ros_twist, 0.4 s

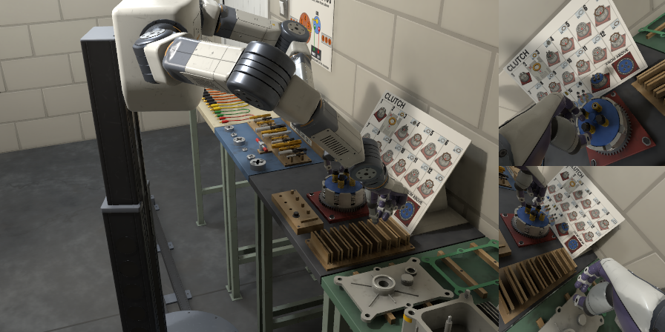R 566 -297 1021, 0 0 -100, 71 70 0, 10, tips 15 34 124, 23 59 125, 6 59 126, -10 40 66, -21 39 59. L 507 27 978, -1 -1 -100, -91 -40 2, 12, tips 15 -28 124, 15 -66 126, 7 -44 72, -10 -40 64, -21 -39 59. Base. Camera 291 -1412 1746, -2 89 -46, 100 1 -2

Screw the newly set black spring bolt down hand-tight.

right_twist: {linear: {x: 0.000, y: 0.000, z: 0.000}, angular: {x: 0.00, y: 0.00, z: 0.00}}
right_gripper: {position: 0.010}
right_thumb: {thumb_x: 0.000, thumb_y: 0.000, thumb_z: 0.000}
right_index: {index_x: 0.000, index_y: 0.000, index_z: 0.000}
right_middle: {middle_x: 0.000, middle_y: 0.000, middle_z: 0.000}
right_ring: {ring_x: 0.000, ring_y: 0.000, ring_z: 0.000}
right_little: {little_x: 0.000, little_y: 0.000, little_z: 0.000}
left_twist: {linear: {x: 0.001, y: 0.000, z: 0.000}, angular: {x: 0.04, y: -0.01, z: 2.08}}
left_gripper: {position: 0.002}
left_thumb: {thumb_x: 0.001, thumb_y: -0.021, thumb_z: 0.000}
left_index: {index_x: 0.000, index_y: 0.014, index_z: 0.000}
left_middle: {middle_x: 0.000, middle_y: 0.000, middle_z: 0.000}
left_ring: {ring_x: 0.000, ring_y: 0.000, ring_z: 0.002}
left_little: {little_x: 0.000, little_y: 0.000, little_z: 0.000}
cmd_vel: {linear: {x: 0.000, y: 0.000}, angular: {z: 0.000}}
